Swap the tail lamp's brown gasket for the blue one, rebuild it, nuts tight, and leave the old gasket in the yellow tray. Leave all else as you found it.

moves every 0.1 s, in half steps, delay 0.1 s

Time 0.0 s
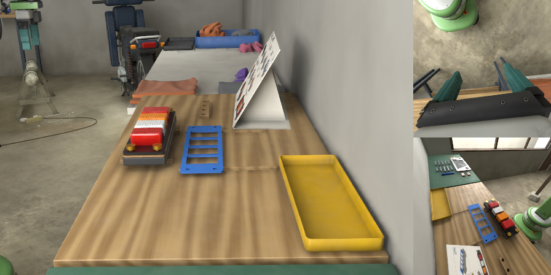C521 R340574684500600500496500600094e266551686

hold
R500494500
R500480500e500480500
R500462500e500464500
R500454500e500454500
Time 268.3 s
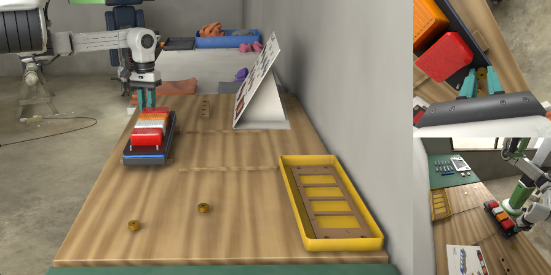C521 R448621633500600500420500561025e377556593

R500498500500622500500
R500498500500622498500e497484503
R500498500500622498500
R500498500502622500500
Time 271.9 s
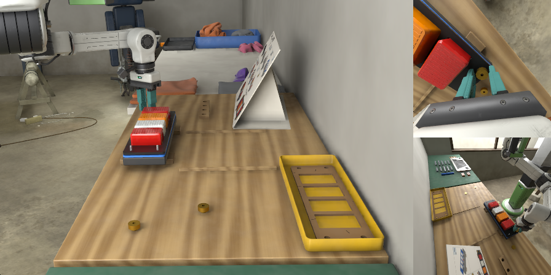C521 R448621633500600500408500540032e377558593

R500500500498378500500e501514496
R500502498498380500500
R500498500500380500500
R500498500500378500500e503514497
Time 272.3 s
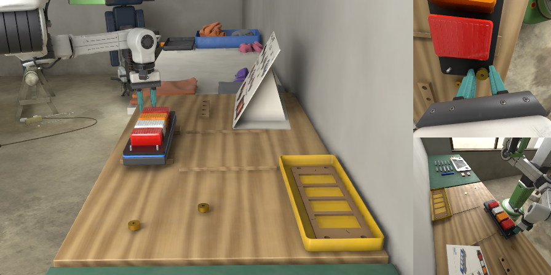C521 R448621633500600500411500454032e377562591

R500500500500378500500
R500500500500378500500
R500500498498386500468e503518495
R500500500500428500500
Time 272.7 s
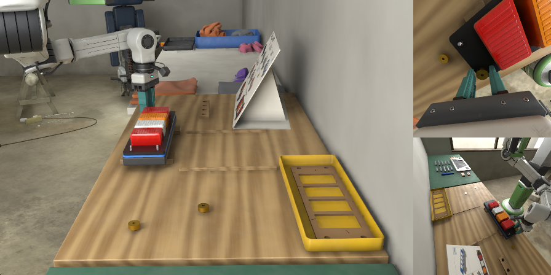C521 R448621633500600500480500402032e378565590

R500498500500472500500
hold
R498500500
hold
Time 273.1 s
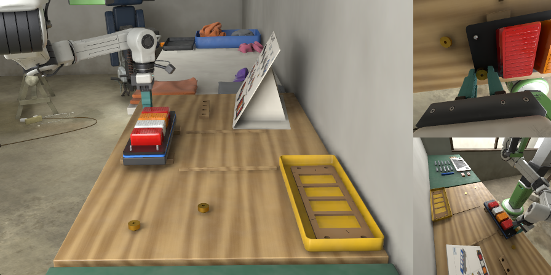C521 R448621633500600500502500400024e378566590

R498500500500510500500
R498500500500550500500
R500500500500594500500e499482506
R500500500502616500500
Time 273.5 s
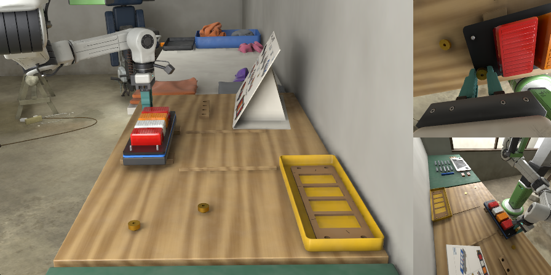C521 R448621633501600500467500405024e377564591

R500500500502622500500
R500500500502622500500e498476508
R500500500502622500500
R500500500502622500500
